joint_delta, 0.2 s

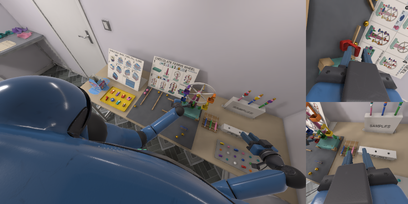R joints 47 -1 120 51 -88 -53, 480 -393 218, 80 28 -53, 33 -94 0, 33. L joints -27 12 83 -38 -61 144, 625 69 72, 73 23 -64, 61 20 76, 34. Torso joints 710. Base. Camera 93 31 823, 49 24 -84, 44 -90 0

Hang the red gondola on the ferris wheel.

L500500500500500500478 B500500500
